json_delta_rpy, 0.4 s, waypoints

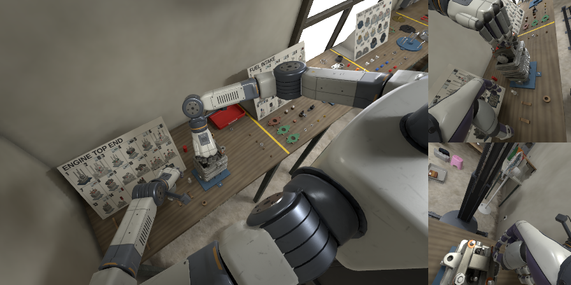R 419 134 229, 1 -1 -100, -97 24 -1, 0, tips 15 35 124, 16 58 125, 7 43 71, -10 41 63, -21 40 57. L 417 297 169, 0 0 -100, -67 74 0, 81, tips 15 2 124, 24 -95 125, 6 -95 125, -10 -40 66, -21 -39 59. Base. Camera 88 344 950, 44 -31 -84, -58 -82 0

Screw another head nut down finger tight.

{"right": {"position": {"x": 0.5, "y": -1.2, "z": 0.0}, "rotation": {"roll": 0.4, "pitch": 0.4, "yaw": -47.8}, "thumb": {"thumb_x": 1.9, "thumb_y": 16.0, "thumb_z": -5.5}, "index": {"index_x": 2.4, "index_y": -14.6, "index_z": -5.5}, "middle": {"middle_x": 0.0, "middle_y": 0.1, "middle_z": -4.9}, "ring": {"ring_x": 0.0, "ring_y": 0.0, "ring_z": -3.5}, "little": {"little_x": 0.9, "little_y": 0.6, "little_z": -2.6}}, "left": {"position": {"x": 0.1, "y": -0.4, "z": 0.1}, "rotation": {"roll": 0.1, "pitch": 0.0, "yaw": 0.0}, "thumb": {"thumb_x": 0.2, "thumb_y": 0.3, "thumb_z": 0.3}, "middle": {"middle_x": 0.0, "middle_y": 0.2, "middle_z": 0.0}, "ring": {"ring_x": -0.1, "ring_y": 0.0, "ring_z": -0.5}, "little": {"little_x": 0.8, "little_y": 0.6, "little_z": 0.2}}, "base": {"forward": 0.0, "left": -0.1, "turn_left": 0.0}}
